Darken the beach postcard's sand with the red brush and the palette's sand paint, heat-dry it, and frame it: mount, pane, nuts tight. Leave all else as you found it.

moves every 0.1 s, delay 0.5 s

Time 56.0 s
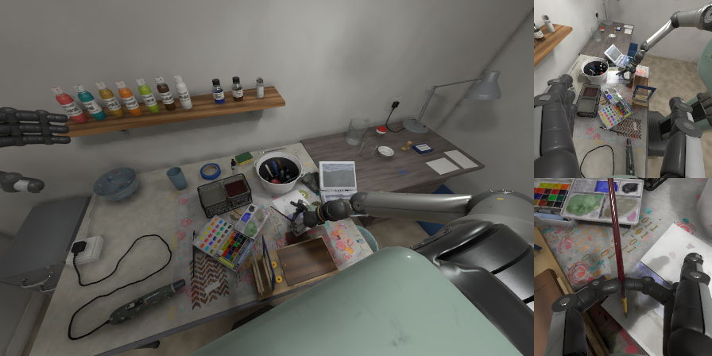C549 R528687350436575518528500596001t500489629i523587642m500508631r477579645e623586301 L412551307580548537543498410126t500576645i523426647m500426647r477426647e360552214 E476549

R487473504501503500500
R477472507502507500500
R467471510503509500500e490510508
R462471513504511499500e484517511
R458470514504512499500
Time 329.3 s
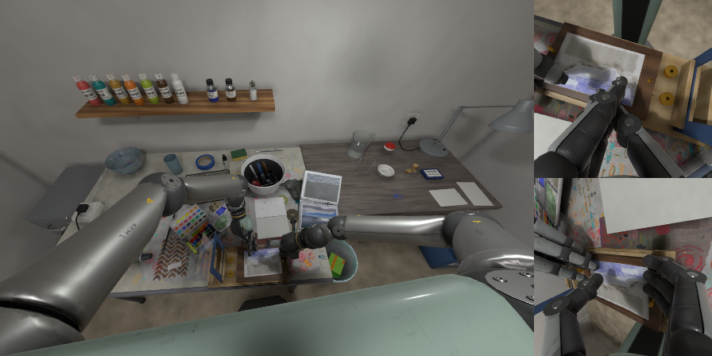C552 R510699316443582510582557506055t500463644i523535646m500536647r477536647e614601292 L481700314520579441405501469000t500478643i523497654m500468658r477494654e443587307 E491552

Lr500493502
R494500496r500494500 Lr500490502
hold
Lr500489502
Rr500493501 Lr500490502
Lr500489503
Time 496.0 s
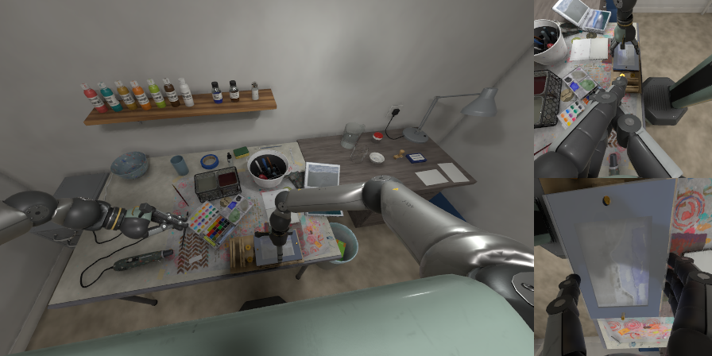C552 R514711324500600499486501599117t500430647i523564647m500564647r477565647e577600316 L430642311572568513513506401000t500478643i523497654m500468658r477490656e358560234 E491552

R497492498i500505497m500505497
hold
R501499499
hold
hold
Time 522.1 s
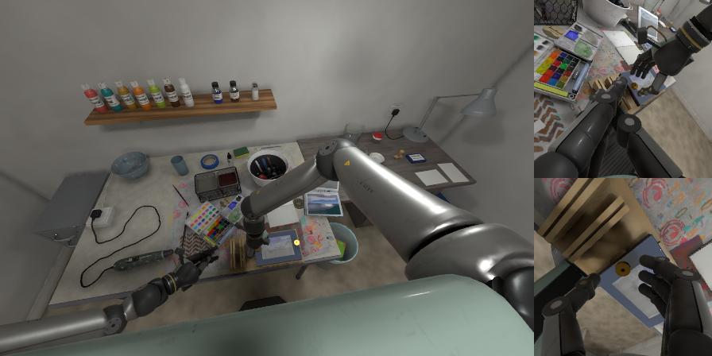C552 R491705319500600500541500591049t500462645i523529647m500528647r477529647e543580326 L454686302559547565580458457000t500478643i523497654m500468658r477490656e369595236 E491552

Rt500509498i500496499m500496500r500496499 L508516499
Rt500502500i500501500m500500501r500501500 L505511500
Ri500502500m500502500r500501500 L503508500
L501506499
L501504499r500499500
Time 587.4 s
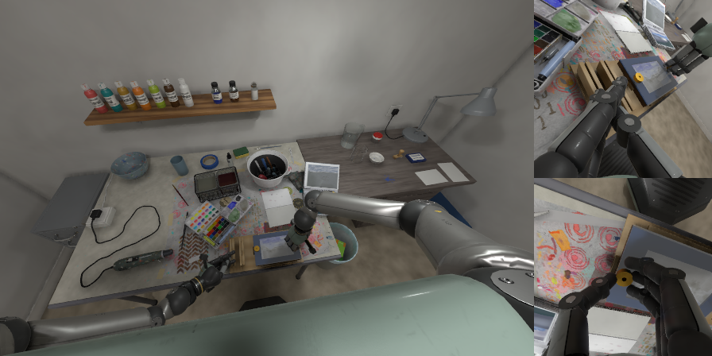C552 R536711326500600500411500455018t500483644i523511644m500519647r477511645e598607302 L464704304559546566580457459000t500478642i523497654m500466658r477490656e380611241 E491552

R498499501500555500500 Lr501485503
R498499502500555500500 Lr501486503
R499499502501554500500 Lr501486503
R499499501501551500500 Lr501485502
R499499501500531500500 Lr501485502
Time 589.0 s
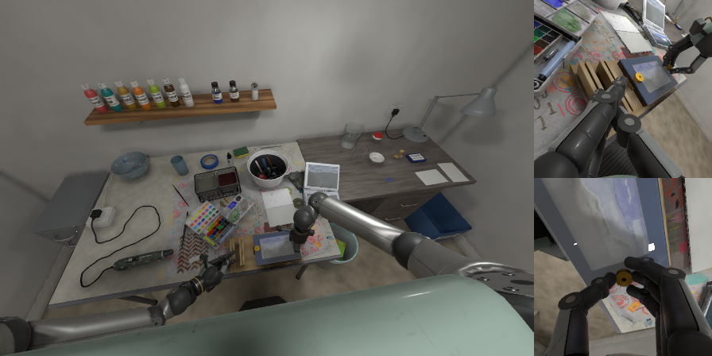C552 R535711326500600500509500600020t500482644i523511644m500519647r477511645e595620287 L465704304559546566580457459000t500478642i523497654m500466658r477491656e380611241 E491552

Rt500490499i500511501r500512501 Lr501485503
Rt500493500i500510501m500504499 Lr501486503
Rt500497500i500506501 Lr501486503
Rr500503501 Lr501485502
R500500499500497500500 Lr501485502
R500500499500478500500e504493508 Lr501484502
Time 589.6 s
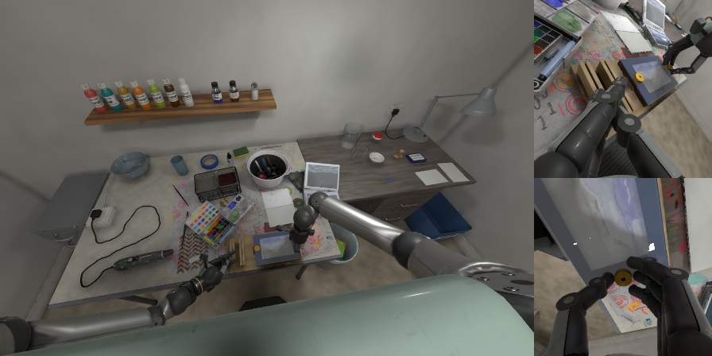C552 R535711326500600500509500600027t500478645i523516645m500523647r477516645e595620287 L465704304559546566580457459000t500478642i523497654m500466658r477491655e380611241 E491552

R500500500501458500500 Lr501484502
R500499500501449500500 Lr501485502
R500499499500447500500i500501500 Lr501485503
R501499500500447500500 Lr501487503
R501500500500447500500 Lr501487503
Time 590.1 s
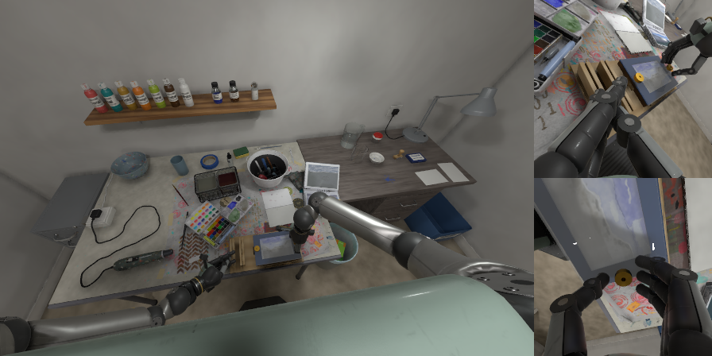C552 R535711326500600500507500600037t500472645i523525646m500526646r477526647e595620287 L465704304559546566580457459000t500478642i523497654m500466658r477491655e380611241 E491552

R500500500500446500500 Lr501485502
R500499499500448500500 Lr501483502
R500499499500447500500e500487515 Lr501484502
R500499499500447500500 Lr501485502
R500499500500447500500 Lr501485503
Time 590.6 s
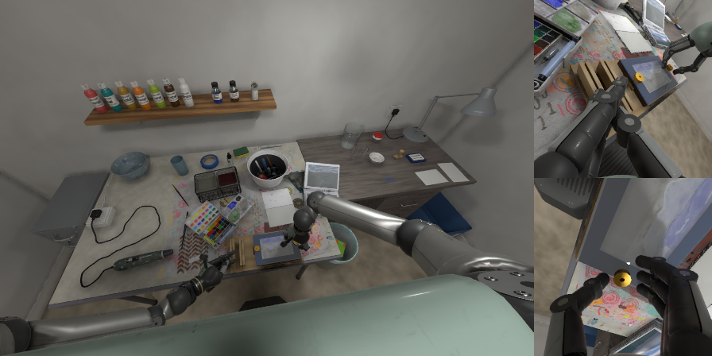C552 R535711326500600500419500559037t500472645i523526646m500526646r477526647e598613295 L465704304559546566580457459000t500478642i523497654m500466658r477491656e380611241 E491552

R500500500500447500500 Lr501486503
R500500500500446500500 Lr501487503
R500500499500446500500 Lr501486502
R500499499500447500500 Lr501484502
R500499500501447500500e496486513 Lr501485502
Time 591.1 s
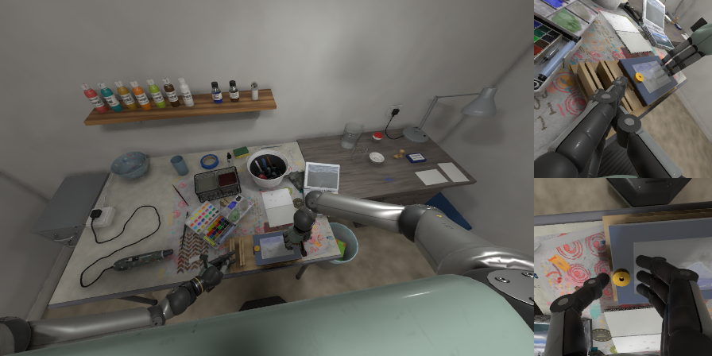C552 R535711326500600500406500465037t500472645i523526646m500526646r477526647e598607302 L465704304559546566580457459000t500478642i523497654m500466658r477491655e380611241 E491552

R500499499501448500500 Lr501485502
R500499499500447500500 Lr501485502
R500500499500447500500 Lr501485503
R500500500500446500500 Lr501487503
R500499500500447500500 Lr501487503
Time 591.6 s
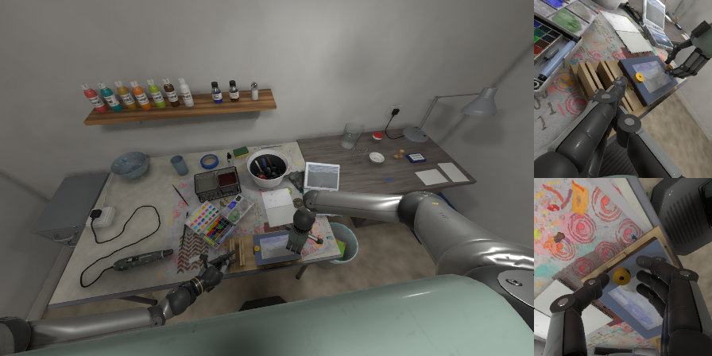C552 R535711326500600500480500402037t500472645i523526646m500526646r477526647e596601308 L465704304559546566580457459000t500478642i523497654m500466658r477491655e380610241 E491552

R500499500500447500500 Lr501486502
R500500499500446501500 Lr501486502
R501500499500448500500 Lr501484502
R501499499500447500500e489485513 Lr501485502
R500499499500447501500 Lr501485502
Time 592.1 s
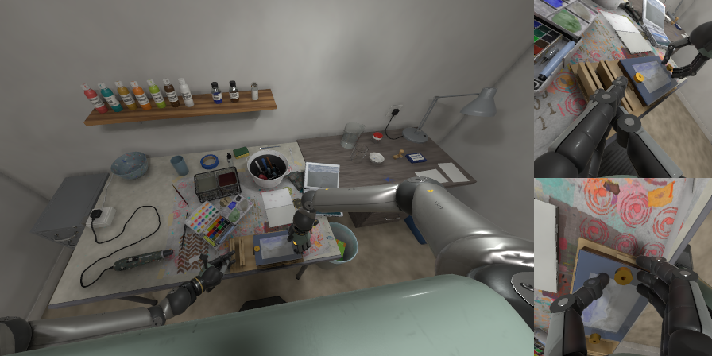C552 R535711326500600500571500430037t500472645i523526646m500526646r477526647e594595314 L465705304559546566580457459000t500478642i523497654m500466658r477491656e380611241 E491552

R500500500500447500500 Lr501485503
R500500500501451500500 Lr501487503
R501499500500469500500 Lr501487503
Lr501485502
Lr501486502
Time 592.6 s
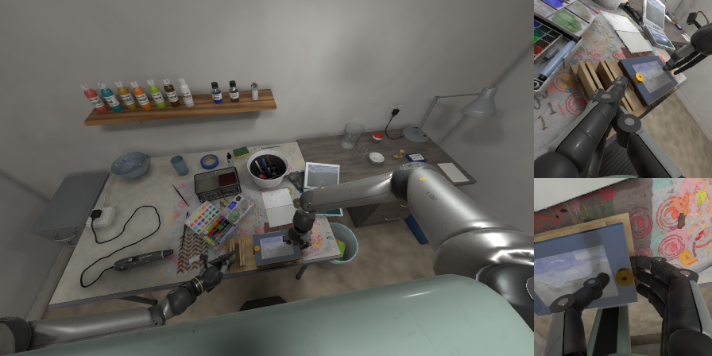C552 R535711326500600500598500522037t500472645i523526646m500526646r477526647e589587320 L465704304559546566580457459000t500478642i523497654m500466658r477491655e380611240 E491552

Rt500501500i500499500m500499500r500498499 Lr501484502
Rt500504500i500496500m500495500r500494499 Lr501485502
Rt500508500i500492500m500492500r500491500 Lr501485502
Rt500510500i500490500m500490500r500496500 Lr501485503
Rt500504500i500496500m500495500r500496500 Lr501487503
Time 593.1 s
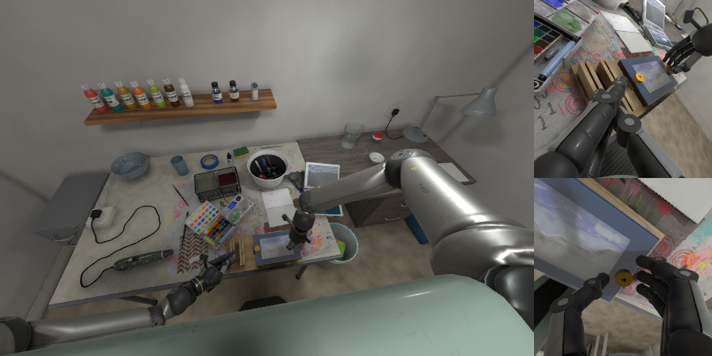C552 R535711326500600500570500572037t500472645i523526646m500526646r477526647e586584323 L465704304559546566580457459000t500478642i523497654m500466658r477491655e380611240 E491552

Rt500504500i500496500m500499500r500496500 Lr501487503
Rt500501500i500501500m500499500r500499500 Lr501485502
Rt500505498i500498499m500496498r500498499 Lr501486502
Rt500509497i500496499m500493498r500497499 Lr501484502
Rt500510497i500495499r500496499 Lr501485502
Rt500510497m500492498 Lr502485502
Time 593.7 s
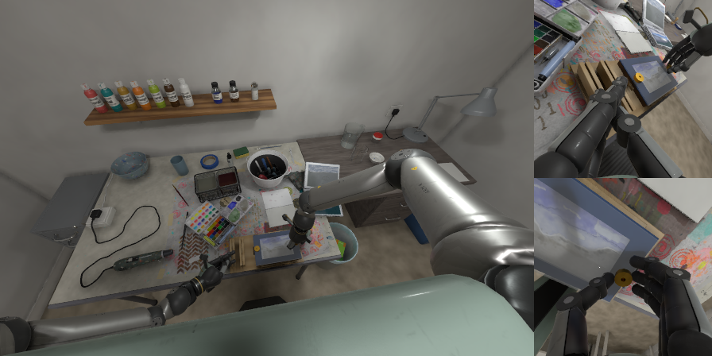C552 R535711327500600500570500571021t500480645i523517646m500519647r477518646e586584323 L465704304559546566580457459000t500478642i523497654m500466658r477491656e380611240 E491552

Ri500497499m500491498r500497499 Lr502485503
R500499500500503500500 Lr502487503
R500500500500522500500t500509497i500498500m500490498 Lr502486503
R500500500500542500500m500489497r500499500 Lr502485502
R501500499500552500500r500499500 Lr502483502
R501500499500553500500 Lr502484502
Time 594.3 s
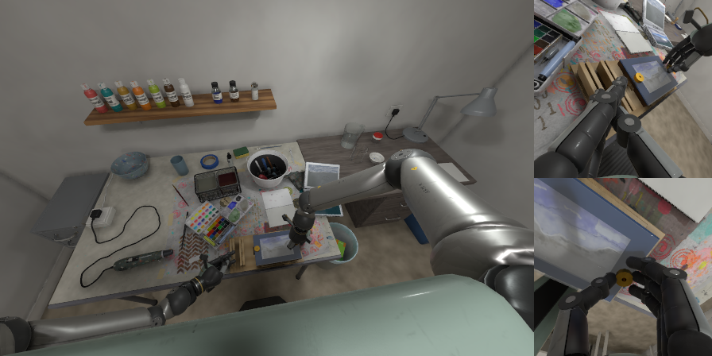C552 R535711326500600500570500571018t500483644i523512645m500519647r477513645e586584323 L465704304559546566580457459000t500478642i523497654m500466658r477491655e380611240 E491552

R500500499500553500500 Lr502485502
R500500499500553500500 Lr502485503
R500499499500553500500 Lr502486503
R500499499500553500500 Lr502487503
R499500498500554500500e505511491 Lr502485502
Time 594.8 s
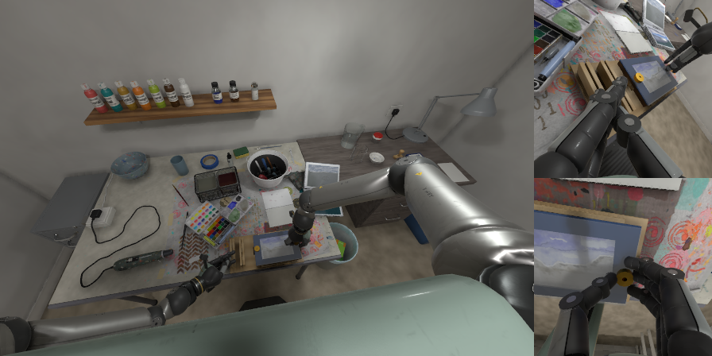C552 R535711326500600500598500517018t500483644i523510645m500519647r477511645e590589318 L465704304559546566580457459000t500478642i523497654m500466658r477491655e380611240 E491552

R496500497500553501500t500509497i500499500m500489497r500499500 Lr502483502
R494500496500554502500 Lr502485502
R491499498500553502500t500506498m500492498 Lr502486502
R490499499500553502500t500502499i500501500m500497499r500495499 Lr502488502
R494499500500554501500t500501500i500501501m500498500 Lr502490501
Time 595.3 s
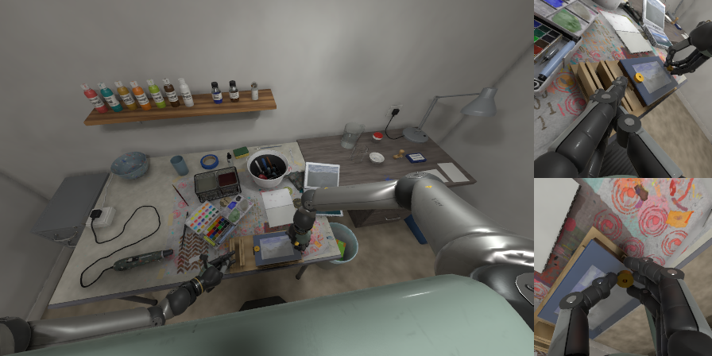C552 R536711327501600500568500427018t500484644i523510645m500521648r477511645e595596312 L464704304559546566580457459000t500478642i523497654m500466658r477491656e380611240 E491552

R496499500500554501500t500500501i500502501m500499500r500496499 Lr502492501
R497499501500554500500t500499501i500502501m500499500 Lr502493501
R499499500500554500500m500501500r500497499 Lr502496501
R500499501501553500500t500498500i500502500r500496499e500509491 Lr502496501
R502500502500554499500 Lr502493501
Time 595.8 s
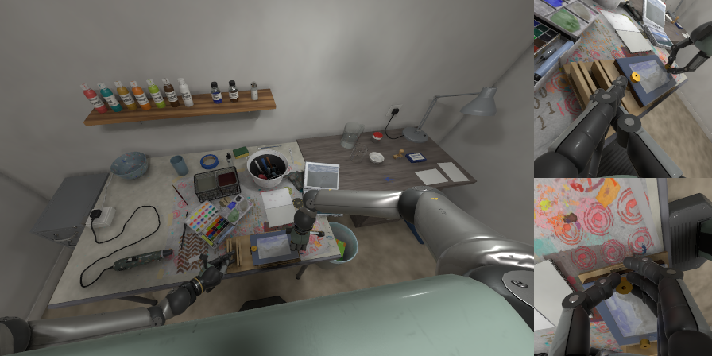C552 R536711326500600499475499403007t500488643i523510645m500513646r477516647e597602306 L465704304559547566580457459000t500478642i523497654m500466658r477486657e380611241 E491552

R503500502500554499500t500496501i500503501m500501500r500494499 Lr502492501
R504500502500554499500t500497501r500493498 Lr502495501
R505500502500554499500r500490498 Lr502495501
R506501502500553499500i500501500r500488497 Lr502496501
R505501501500554499500m500494499r500487497 Lr502491501
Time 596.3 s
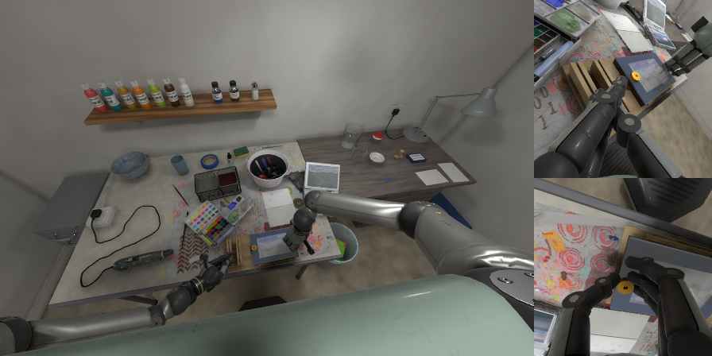C552 R534711325499600500409499459009t500487644i523512646m500514646r477520648e598607301 L465705304559546566580457459000t500478642i523497654m500466658r477488656e381611241 E491552

R505501500500555499500m500491498r500487496 Lr502494501
R505501499500554499500m500489497 Lr502490502
R505501498500553499500m500487496r500497499e498509488 Lr502488502
R503501497500550500500m500486496r500504501 Lr502488502
R502500497500530500500m500486496r500506502 Lr502489501
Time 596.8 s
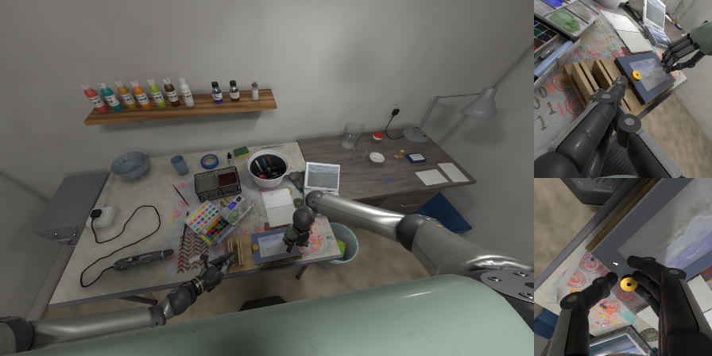C552 R534711326499600499422500562021t500484645i523515647m500522648r477519648e597615293 L465705304559546566580457459000t500478642i523497654m500466658r477492656e381611240 E491552

R501500498500511499500m500487496 Lr502496500
Rm500487496r500503501 Lr502489501
Rt500503499 Lr502488501
Rt500502499i500502500m500490496r500503500 Lr502487501
Rt500498499i500506500m500494496r500507500 Lr502487501
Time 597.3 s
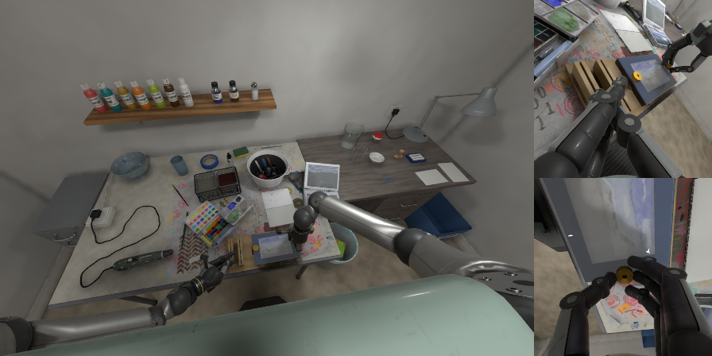C552 R535711326499600500505500600019t500482645i523515647m500519648r477510645e596620287 L465705304559546566580457459000t500478642i523497654m500466658r477490656e380611240 E491552

Rt500494499i500509500m500498496r500510500 Lr502487501
Rt500491499i500509500m500502497r500509500 Lr502487500
Rt500491499m500504498r500506500 Lr502487500
Rt500496500m500505499 Lr502487500
R500499499500496501500m500505500 Lr502486500
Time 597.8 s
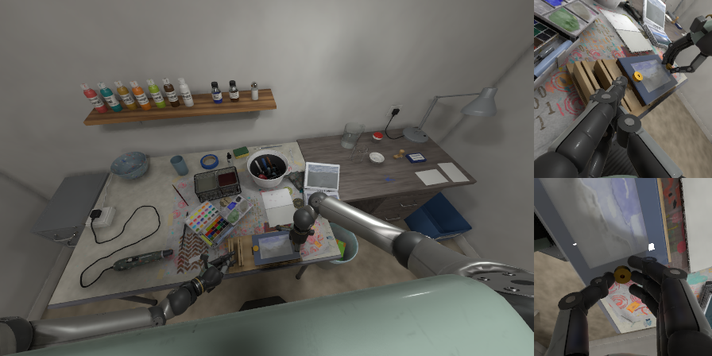C552 R535711326500600500509500600019t500480645i523517647m500517647r477517646e595620287 L465705304559546566580457459000t500478642i523497654m500466658r477492656e381611240 E491552

R500499499500478500500m500505502 Lr502486499
R500499500500458500500t500501500 Lr502485499
R499500500500448500500m500503502 Lr502486499
R500500499500447500500m500501501 Lr502485500
R500499499501447500500 Lr502486502
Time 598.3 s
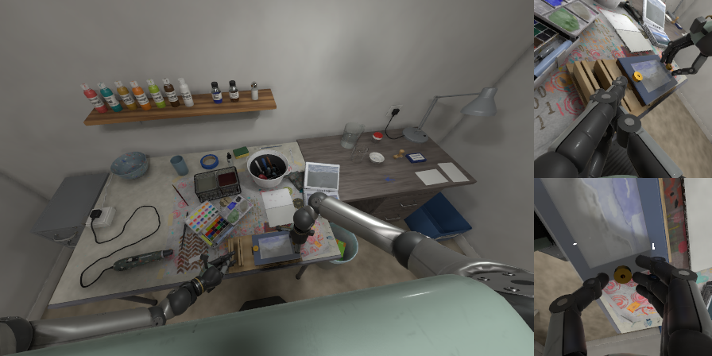C552 R535711325500600500507500600033t500471645i523526647m500522644r477526647e596620287 L465705304559546566580457459000t500478642i523497654m500466658r477491656e381611240 E491552

R500499499500447500500 Lr502486503
R500499500500448500500e501487516 Lr502486504
R499499500500447500500 Lr502487504
R499499499500447500500 Lr502488504
R500500499500447500500 Lr502488504
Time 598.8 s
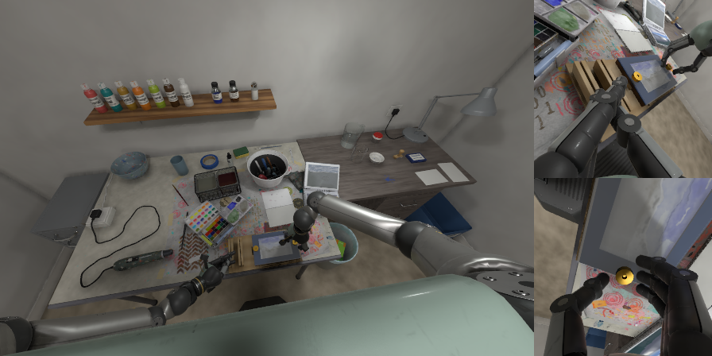C552 R535711326500600500433500574037t500472645i523526647m500526646r477525646e597616292 L465705304559546566580457459000t500478642i523497654m500466658r477489652e380611240 E491552

R501500500500447500500 Lr502488504
R500499500500447500500 Lr502488503
R500499499500447500500 Lr502488503
R500500499501447500500e498486513 Lr502490502
R500500499501447500500 Lr502488502
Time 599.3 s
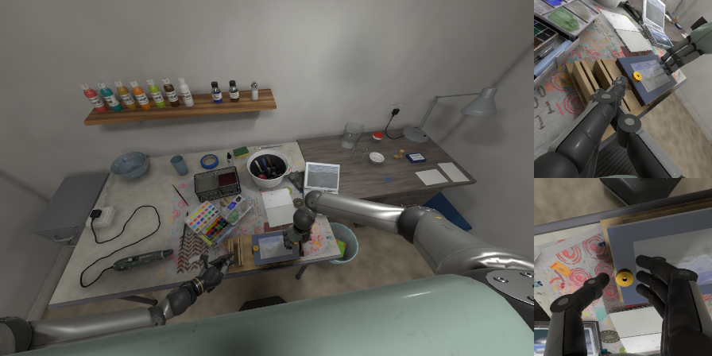C552 R535711326500600500403500474036t500472645i523526647m500526646r477526646e598608300 L465705303559546566580457459000t500478642i523497654m500466658r477490654e380611241 E491552

R501500500500447500500 Lr502489502
R500500499500447500500 Lr502488503
R501500499500447500500 Lr502488503
R500500499500447500500 Lr502488502
R500500500500447500500 Lr502486502
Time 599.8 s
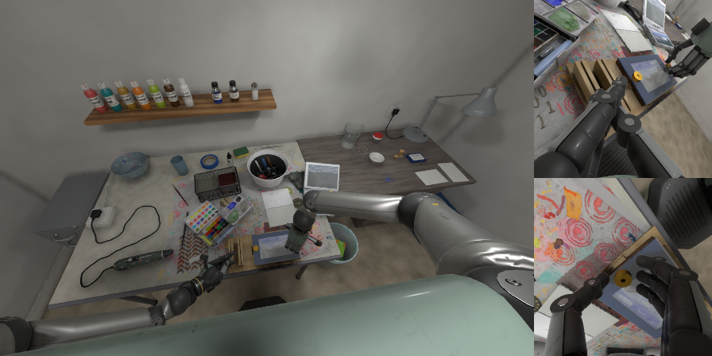C552 R535711326500600500470500405036t500472645i523526646m500526646r477526646e597602307 L465705304559547566580457459000t500478642i523497654m500466658r477491655e380611241 E491552

R500499499500447501500 Lr502486502
R500499499500447501500 Lr502487502
R500500500501447500500e491486513 Lr502487502
R500500499501447500500 Lr502487502
R500499499500447500500 Lr502487502
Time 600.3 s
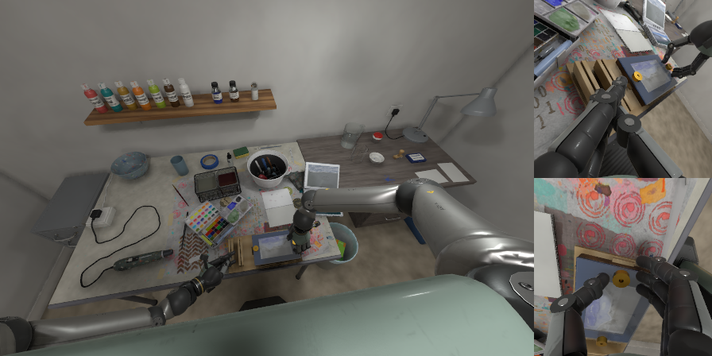C552 R535711326500600500564500423036t500472645i523526647m500526646r477525646e594596313 L465705304559547566580457459000t500478642i523497654m500466658r477491655e380611241 E491552

R500499499500446500500 Lr502488502
R500500500500447500500 Lr502488502
R500500499500451500500 Lr502488502
R501499499500470500500 Lr502488502
R500499499500489501500t500500501 Lr502488502
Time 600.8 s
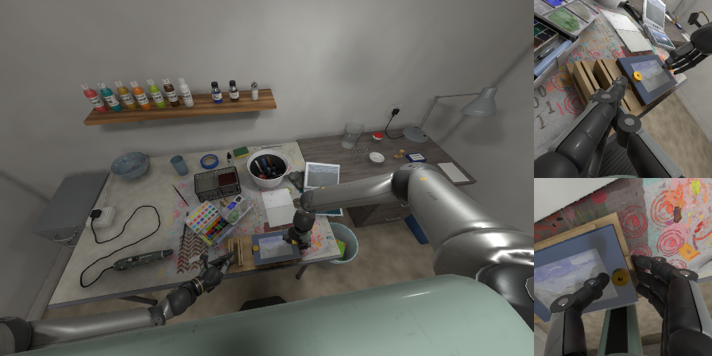C552 R535711326500600500599500513036t500472645i523526647m500526646r477526646e590588319 L465705303559547566580457459000t500478642i523497654m500466658r477490656e380611240 E491552

Lr502488502
Rt500501500i500498499m500499500r500499500 Lr502488502
Rt500504500m500495500r500495500 Lr502488502
Rt500508500m500492500r500492500 Lr502488502
Rt500510500i500499500m500490500r500495500 Lr502487502
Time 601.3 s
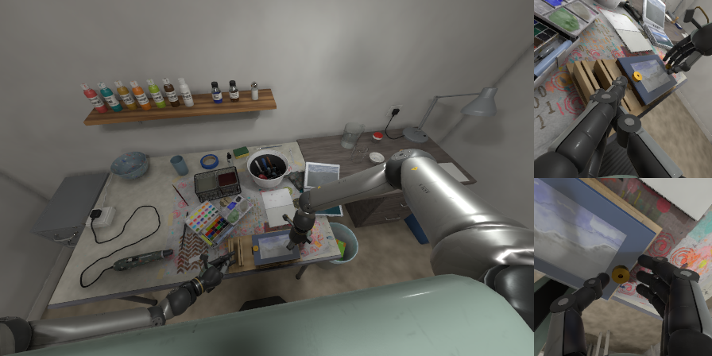C552 R535711326500600500570500572036t500472645i523529647m500526646r477526646e586584322 L465705303559546566580457459000t500478642i523497654m500466658r477490656e380611240 E491552

R499500500500503500500t500505500i500499500m500495500r500495500 Lr502489502
R500500500500522500500t500501500m500501500r500499500 Lr502489501
R500500500500542499500t500504498i500496499m500500499r500498499 Lr502489501
R501500499500552499500t500509497i500495499m500497499r500497499 Lr502487502
R501500500500552500500t500511496i500494499m500495499r500496499 Lr502488502
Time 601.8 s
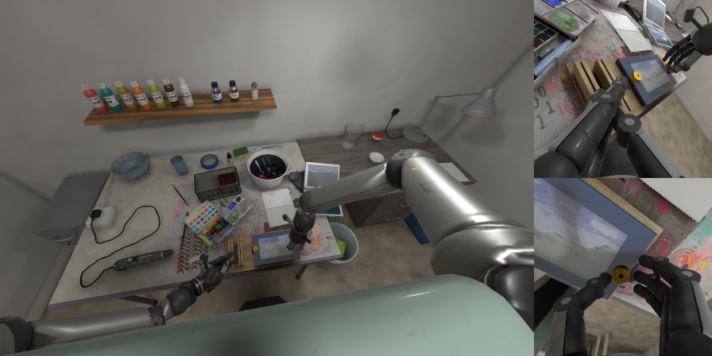C552 R535711326500600500570501571024t500478645i523530647m500519646r477520646e586584322 L465705303559546566580457459000t500478642i523497654m500466658r477490656e380611240 E491552

R501500501501554500500m500495499 Lr502489502
R502500501500554499500t500511496i500496499m500494498r500496499 Lr502488502
R503500501500554499500i500497499 Lr502488502
R504500500500553499500m500493498e506510491 Lr502488502
R504500500500554499500 Lr502488502
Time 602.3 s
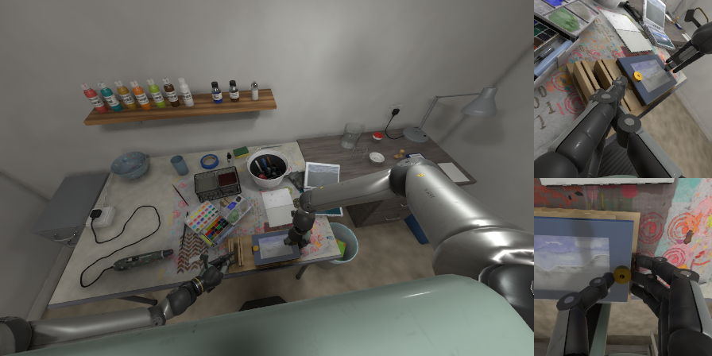C552 R534711326499600499598501518019t500480645i523526646m500517646r477516646e589588319 L465705303559546566580457459000t500478642i523497654m500466658r477491655e380611240 E491552

R505500500500553499500t500511496i500499500r500499500 Lr502489502
R505500499500554500500 Lr502489502
R505500499500553500500 Lr502489502
R505500499499553499500m500492498 Lr502489502
R505500498499553499500i500499500m500491498r500499500 Lr502489502
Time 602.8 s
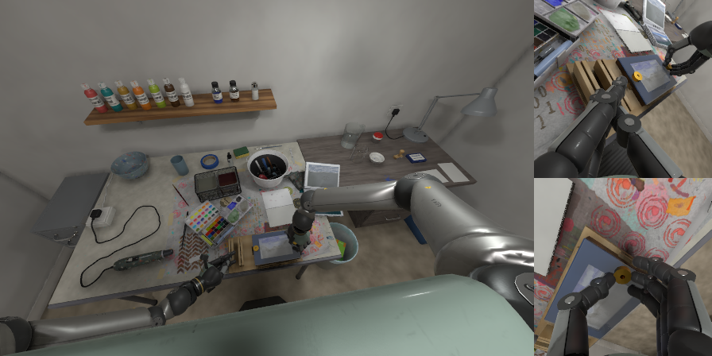C552 R534711326499600500561500420019t500481644i523521645m500518646r477512645e594596313 L465705303559546566580457459000t500478642i523497654m500466658r477491655e381611240 E491552

R504500498500553499500 Lr502489502
R503500498500554499500t500509497m500489497 Lr502489502
R503500498500554500500e502509490 Lr502489502
R502500498500554500500 Lr502489502
R502500498500553500500 Lr502489502
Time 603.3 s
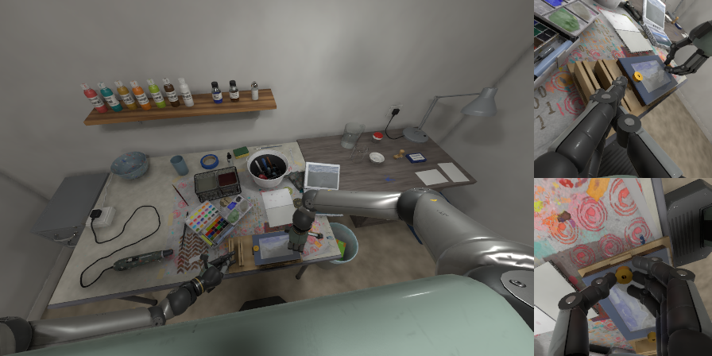C552 R534711326499600500466499406019t500483644i523521645m500519647r477511645e597603306 L465705303559546566580457459000t500478642i523497654m500466658r477491655e381611240 E491552

R501500498500553500500t500509497i500499500m500487496r500499500 Lr502490502
R500500498500553500500 Lr502490502
R499500498499554500500 Lr502490502
R499500499499553500500 Lr502489502
R499500499500553500500 Lr502489502
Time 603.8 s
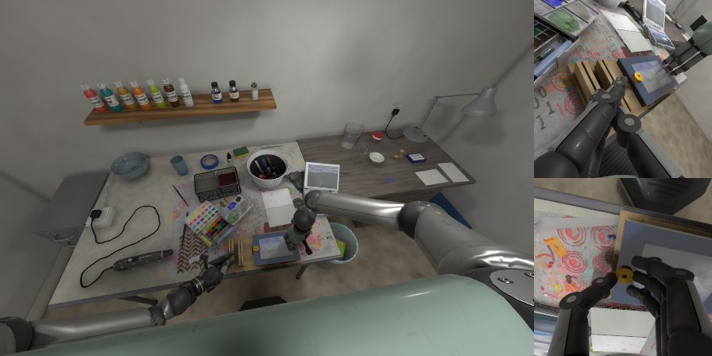C552 R535711326499600500402499478018t500483644i523520645m500519647r477511645e598608300 L465705303559546566580457459000t500478642i523497654m500466658r477491655e380611240 E491552

R498500499500552500500 Lr502489502
R498500500500553500500e494510490 Lr502490502
R498500500500554500500 Lr502490502
R498500501500550500500 Lr502490502
R498500501500532500500 Lr502490502
